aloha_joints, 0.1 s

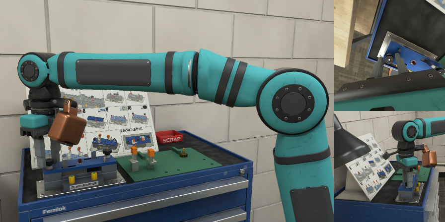R joints -39 8 81 0 90 -168, 591 430 74, 0 0 -100, 46 -89 0, 33. Camera -133 594 323, 79 -58 -18, -59 -81 1
[-0.681, 0.146, 1.421, 0.001, 1.571, -2.939, 0.30]

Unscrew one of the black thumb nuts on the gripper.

[-0.682, 0.147, 1.420, 0.001, 1.572, -2.474, 0.30]
